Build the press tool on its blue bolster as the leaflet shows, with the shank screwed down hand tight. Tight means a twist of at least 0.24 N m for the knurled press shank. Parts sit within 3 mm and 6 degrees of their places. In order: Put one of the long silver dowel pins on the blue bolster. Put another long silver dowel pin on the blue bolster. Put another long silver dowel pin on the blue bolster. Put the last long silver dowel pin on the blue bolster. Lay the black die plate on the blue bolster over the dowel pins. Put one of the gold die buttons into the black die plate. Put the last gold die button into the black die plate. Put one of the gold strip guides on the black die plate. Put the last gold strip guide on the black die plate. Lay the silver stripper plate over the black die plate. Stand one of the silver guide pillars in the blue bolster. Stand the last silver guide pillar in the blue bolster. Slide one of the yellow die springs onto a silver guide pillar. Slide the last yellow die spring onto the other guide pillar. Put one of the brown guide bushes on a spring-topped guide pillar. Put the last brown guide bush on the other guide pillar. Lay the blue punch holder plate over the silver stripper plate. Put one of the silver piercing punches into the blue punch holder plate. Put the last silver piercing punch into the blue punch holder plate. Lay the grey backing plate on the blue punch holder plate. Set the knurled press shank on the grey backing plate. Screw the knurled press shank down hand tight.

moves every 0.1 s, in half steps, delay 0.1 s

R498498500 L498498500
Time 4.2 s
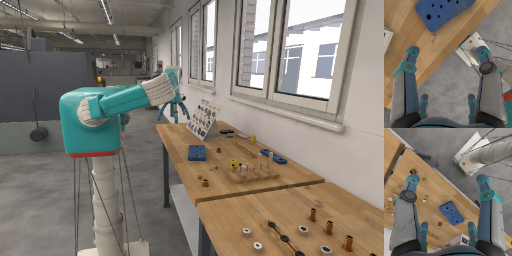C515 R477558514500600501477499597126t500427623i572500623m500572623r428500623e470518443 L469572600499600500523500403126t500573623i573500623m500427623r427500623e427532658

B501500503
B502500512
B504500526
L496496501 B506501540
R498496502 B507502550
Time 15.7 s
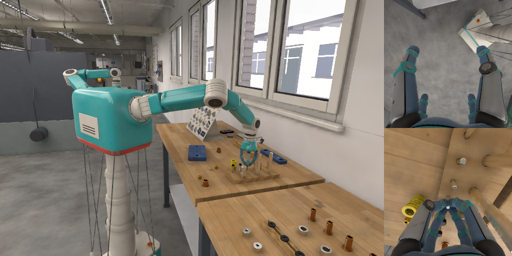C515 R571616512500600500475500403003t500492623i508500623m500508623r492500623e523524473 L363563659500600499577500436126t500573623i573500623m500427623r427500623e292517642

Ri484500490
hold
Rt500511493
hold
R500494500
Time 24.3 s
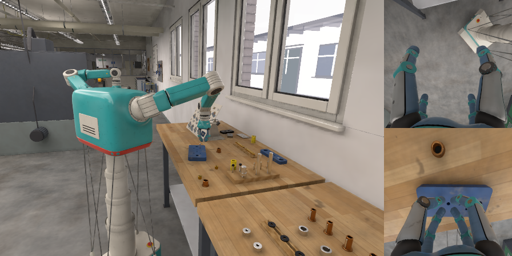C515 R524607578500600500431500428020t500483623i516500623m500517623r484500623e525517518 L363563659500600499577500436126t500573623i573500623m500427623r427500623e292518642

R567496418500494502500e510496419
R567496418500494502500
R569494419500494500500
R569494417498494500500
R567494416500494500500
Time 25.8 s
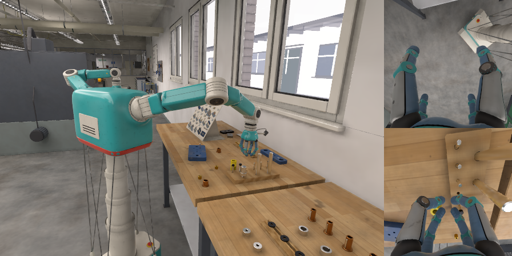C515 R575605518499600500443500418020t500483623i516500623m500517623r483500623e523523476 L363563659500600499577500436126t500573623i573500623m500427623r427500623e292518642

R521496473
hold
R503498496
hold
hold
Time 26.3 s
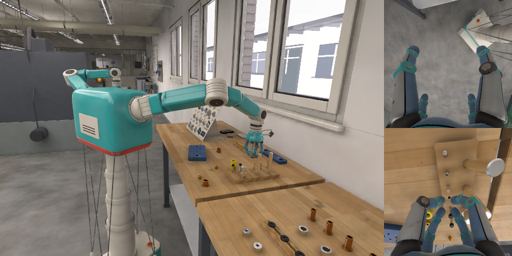C515 R578605514499600500443500418020t500483623i516500623m500517623r483500623e524523476 L363563659500600499577500436126t500573623i573500623m500427623r427500623e292518642

hold
hold
hold
R504508499
R510520500498498498500
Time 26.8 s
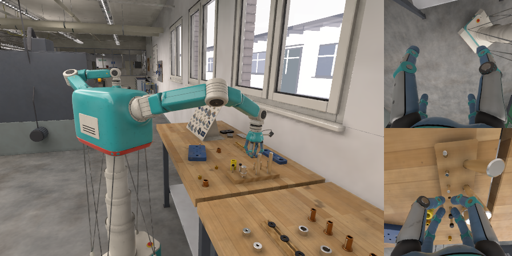C515 R579607514500600500443500418020t500483623i516500623m500517623r483500623e524524476 L363563659500600499577500436126t500573623i573500623m500427623r427500623e292518642

R512528500
R510530500
R506528499
R502522500
R498518500
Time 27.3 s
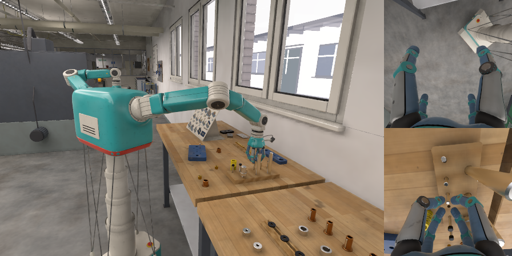C515 R581614515500600499444500417020t500483623i516500623m500517623r483500623e526528480 L363563659500600499577500436126t500573623i573500623m500427623r427500623e292518642

R500512498
R500506498
hold
hold
Rt500504500i497500500m500495500r503500500
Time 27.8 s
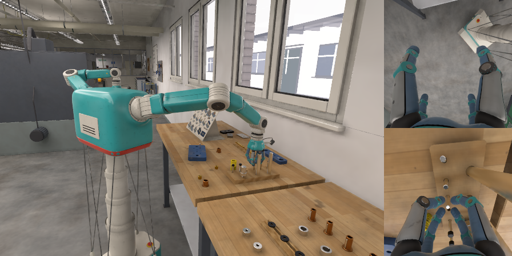C515 R581616515500600500444500417020t500483623i516500623m500517623r484500623e526528481 L363563659500600499577500436126t500573623i573500623m500427623r427500623e292518642

Rt500505500i496500500r504500500
Rt500505500i496500500m500494500r504500500
Rt500505500i496500500m500494499r505500500
Rt500505500i496500500m500494499r505500500
Rt500505500i495500500m500494500r505500500
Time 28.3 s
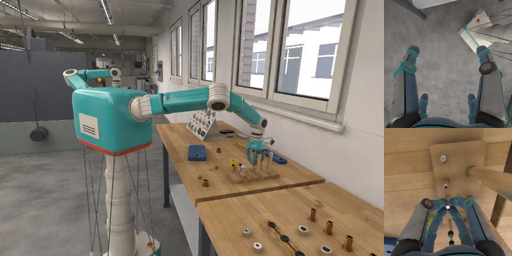C515 R581616515500600500444500417006t500490623i511500623m500510623r489500623e526528481 L363563659500600499577500436126t500573623i573500623m500427623r427500623e292518642

Rt500500499i495500500m500499500r505500500
Rt500500499i495500500m500500499r501500500
Rt500504498i496500498m500494497r504500498
Rt500509496i491500494m500487494r510500494
Rt500513494i485500490m500482490r517500490
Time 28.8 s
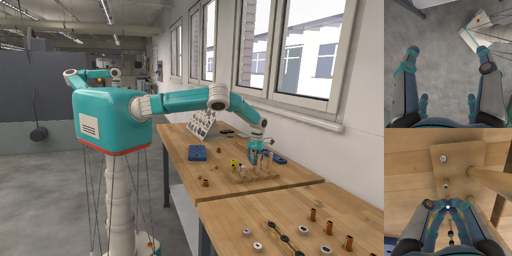C515 R581616515500600500444500417004t500491623i508500623m500509624r491500623e526528481 L363563659500600499577500436126t500573623i573500623m500427623r427500623e292518642

Rt500513493i484500490m500481489r517500489
Rm500482489
hold
Rr516500490
hold
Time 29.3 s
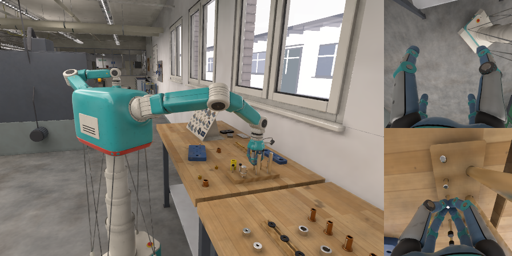C515 R581616515500600500444500417002t500492623i508500623m500508624r492500623e526528481 L363563659500600499577500436126t500573623i573500623m500427623r427500623e292518642

hold
R498474500e496486497
R493450505e492474490
R471448527500498498500
R447462550
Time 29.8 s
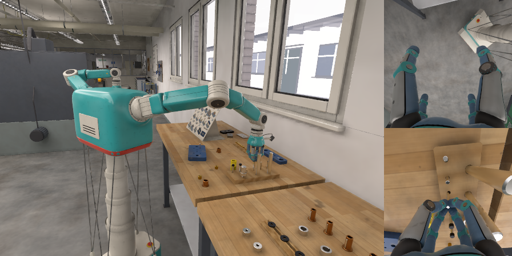C515 R577608519501600500445500417002t500492623i508500623m500508624r492500623e525524478 L363563659500600499577500436126t500573623i573500623m500427623r427500623e292518642

R432476565500498500500
R427486572
R424492574
R422492576500498500500e503484527
R420492575e504482535
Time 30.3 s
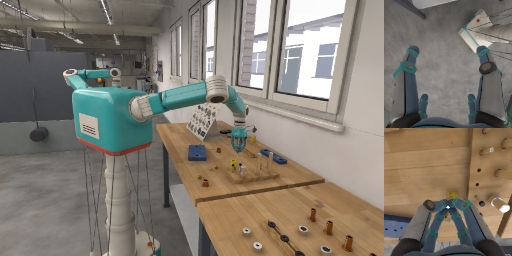C515 R558605537501600499446500416002t500492623i508500623m500508624r492500623e524519481 L363563659500600499577500436126t500573623i573500623m500427623r427500623e292518642

R422492576500498502500
R422492576500498502500
R422492574500498500500
R422492574
R422490576502498500500e502486567
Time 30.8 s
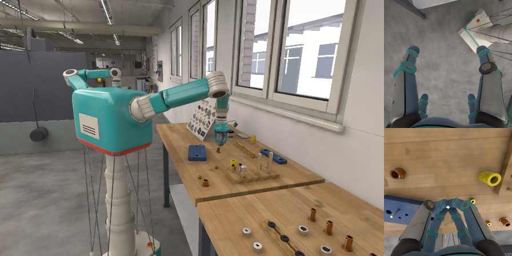C515 R537604557501600499447500415002t500492623i508500623m500508624r492500623e526516494 L363563659500600499577500436126t500573623i573500623m500427623r427500623e292518642

R422490576e499486573
R422492574500498500500e495486576
R422492574
R422492576
R427494572502498500500
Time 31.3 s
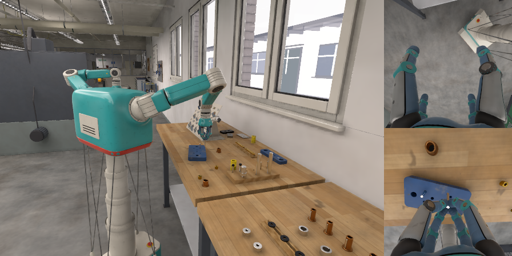C515 R515602578501600499448500414002t500492623i508500623m500508624r492500623e524513515 L363563659500600499577500436126t500573623i573500623m500427623r427500623e292518642

R434498566
R447514550
R462530534
R483534515500498500500e492516535
R495528505
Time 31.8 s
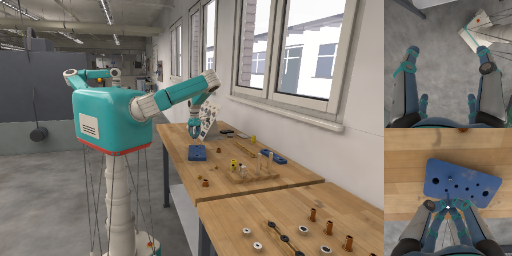C515 R503608590501600500449500414002t500492623i508500623m500508624r492500623e520516531 L363563659500600499577500436126t500573623i573500623m500427623r427500623e292518642

R498514500
hold
hold
hold
hold
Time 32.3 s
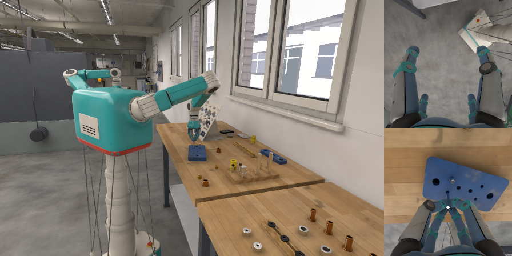C515 R503610590501600500450500414002t500492623i508500623m500508624r492500623e520517532 L363563659500600499577500436126t500573623i573500623m500427623r427500623e292518642

hold
hold
hold
hold
R500500500
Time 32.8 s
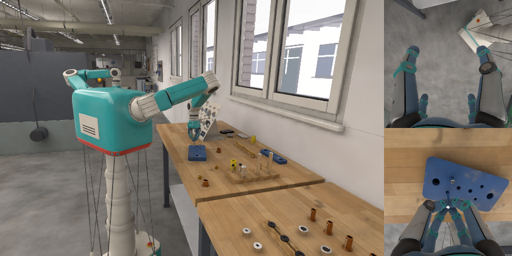C515 R503610590501600500450500414002t500492623i508500623m500508624r492500623e520517532 L363563659500600499577500436126t500573623i573500623m500427623r427500623e292518642

R500504500
R500506500498500502500
R500508500
R500508500t500511494i484500490m499482489
R500506500
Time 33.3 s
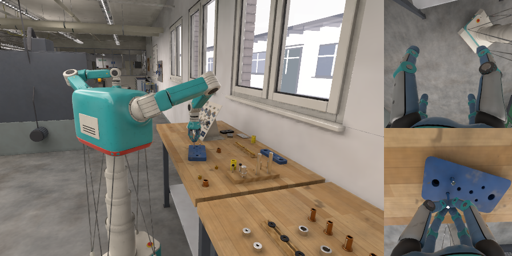C515 R503612590500600499450499414002t500492623i508500623m500508624r492500623e520518533 L363563659500600499577500436126t500573623i573500623m500427623r427500623e292518642

R498506498
R498508498
R498508498
R500508500
R500508500
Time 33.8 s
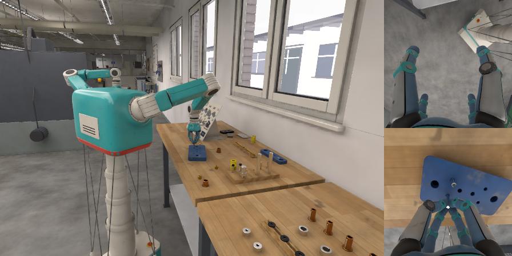C515 R503615590500600499450499414002t500492623i508500623m500508624r492500623e521520534 L363563659500600499577500436126t500573623i573500623m500427623r427500623e292518642

R498506500
R498506500
R500506498
R500504498
hold
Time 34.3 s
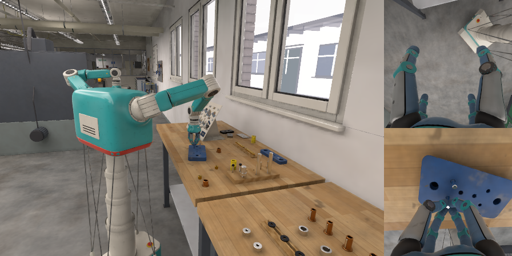C515 R503617590500600499450499414002t500492623i508500623m500508624r492500623e521521534 L363563659500600499577500436126t500573623i573500623m500427623r427500623e292518642

hold
Rt500506497i492500495m500491495r508500496
Rt500501500i499500500m500499500r501500500
Rt500498500i502500500m500501500r499500500
Rt500497500i503500500m500503500r497500500
Rt500496499i504500499m500504499r496500499
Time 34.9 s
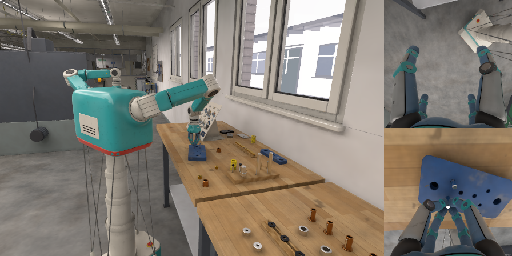C515 R503617590500600499450499414008t500489624i510500623m500510624r489500623e521521534 L363563659500600499577500436126t500573623i573500623m500427623r427500623e292518642

Rt500495499i505500499m500505499r495500499
Rt500497500i503500500r497500500
Rm500502500
hold
hold
hold
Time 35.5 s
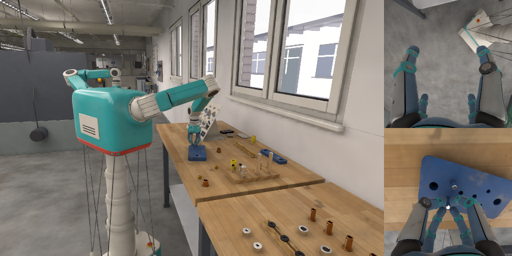C515 R503617590500600499450499414015t500486623i514500623m500514623r486500623e521521534 L363563659500600499577500436126t500573623i573500623m500427623r427500623e292518642

hold
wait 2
R500474498
R503450492500504500500t500497500i503500500m500502500r497500500
R522452467500516500500
R542468436500528500500m500502500r498500500
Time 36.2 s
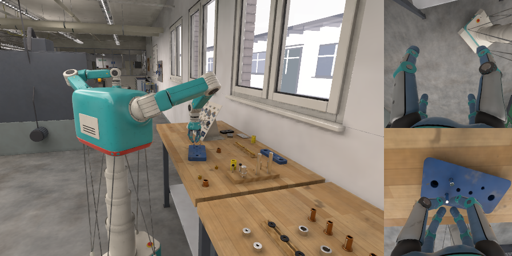C515 R506609586500600499443499418019t500483623i516500623m500516623r484500623e522517529 L363563659500600499577500436126t500573623i573500623m500427623r427500623e292518642

R555482418500532500500
R560490413500534500500e515486411
R562494411500536500500e510486410
R562494411500536498500e506494410
R564496414500534498500
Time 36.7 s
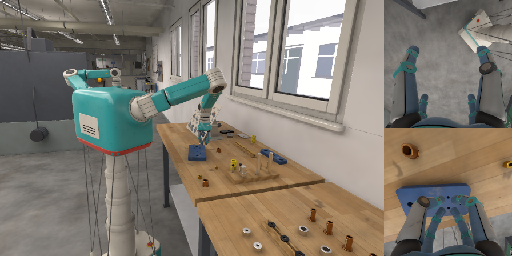C515 R522607565500600500421500438020t500483623i517500623m500516623r484500623e525513504 L363563659500600499577500436126t500573623i573500623m500427623r427500623e292518642

R569496417500534500500
R573494421498534500500e498522416
R576494424498534500500e495522424
R583496431500534500500e493514446
R586496436500536500500e493508460
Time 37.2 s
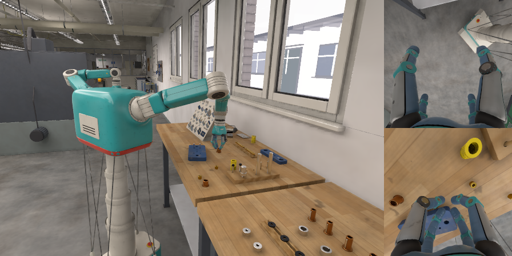C515 R543607544500600500406500467020t500483623i517500623m500516623r484500623e524518483 L363563658500600499577500436126t500573623i573500623m500427623r427500623e292518642

R588494440500536500500e495508473
R591494445500534498500
R594494449500534498500
R595494454500534500500
R593494457500532500500
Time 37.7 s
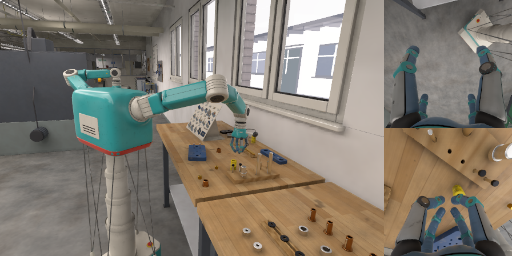C515 R568606529499600500400499500020t500483623i517500623m500516623r484500623e524521480 L363563659500600499577500436126t500573623i573500623m500427623r427500623e292518642

R586494462500530498500
R573496466500526498500
R560496472500522498500
R544496479500516498500
R531496485498512500500
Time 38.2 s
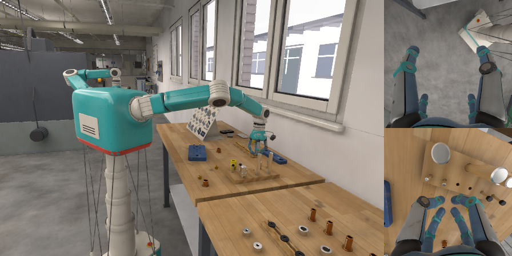C515 R588605521500600500403500523020t500483623i517500623m500516623r484500623e528526487 L363563659500600499577500436126t500573623i573500623m500427623r427500623e292518642

R516496493498506500500
hold
hold
hold
hold
hold
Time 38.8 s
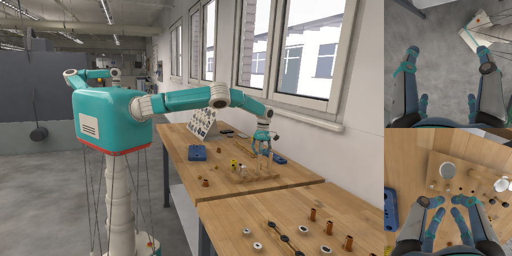C515 R589605520500600500403500525020t500483623i517500623m500516623r484500623e528527489 L363563659500600499577500436126t500573623i573500623m500427623r427500623e292518642

hold
R503510492
R506522489
R506528487
R506528487
R503526492
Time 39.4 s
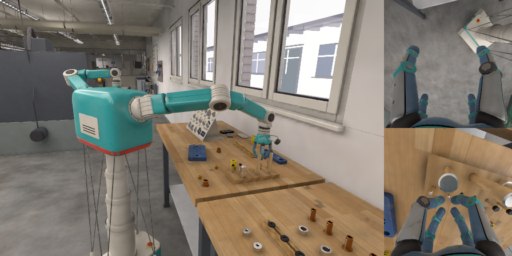C515 R591611518500600500403500525020t500483623i517500623m500516623r484500623e529531489 L363563659500600499577500436126t500573623i573500623m500427623r427500623e292518642

R501524496502500498500
R500520498
R498514498500500500500
R500506500
R500500500
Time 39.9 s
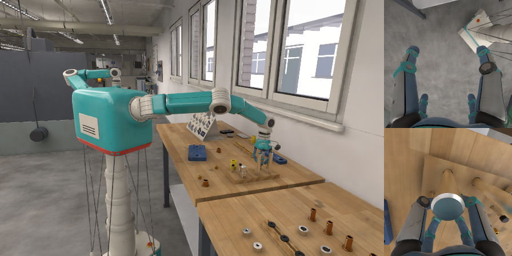C515 R591616517500600500403500525020t500483623i517500623m500516623r484500623e529534490 L363563659500600499577500436126t500573623i573500623m500427623r427500623e292518642

hold
Rt500505500i497500500m500496500r504500500
Rt500506500i496500500m500495500r505500500
Rt500506500m500495500
Rt500506500i496500500m500494500r505500500
Rt500506500i496500500m500494500r505500500
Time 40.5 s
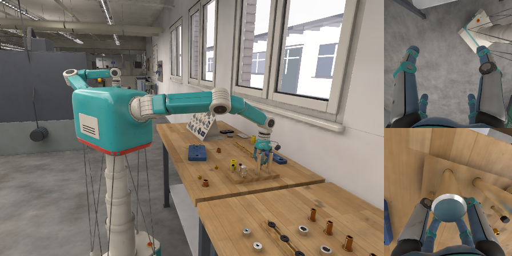C515 R591616517500600500403500525008t500490624i513500623m500511623r488500623e529534490 L363563659500600499577500436126t500573623i573500623m500427623r427500623e292518642

Rt500506500i496500500m500494500r505500500
Rt500501499i495500500m500499499r505500500
Ri495500500
Rt500505498i498500499m500493497r504500498
Rt500510496i492500495m500487494r510500494
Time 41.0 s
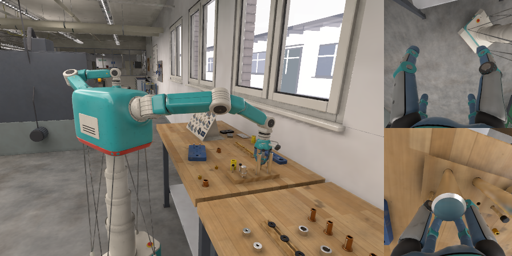C515 R591616517500600500403500525006t500491624i510500624m500511624r491500624e529534490 L363563659500600499577500436126t500573623i573500623m500427623r427500623e292518642

Rt500513493i486500490m500481490r516500489
Rt500514492i483500489m500479488r517500489
Rr516500490
Rm500480488
hold
hold
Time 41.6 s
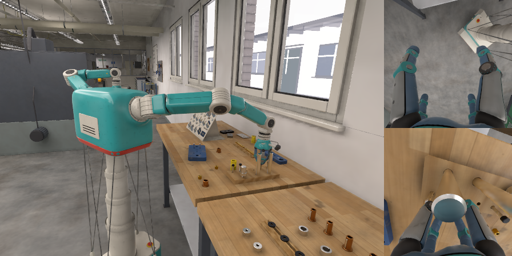C515 R591616517500600500403500525002t500494624i509500623m500509624r493500623e529534490 L363563659500600499577500436126t500573623i573500623m500427623r427500623e292518642

R498472500
R491448503500496500500e492464488
R466448520502484500500
R438462540502470500500
R422476551500464500500
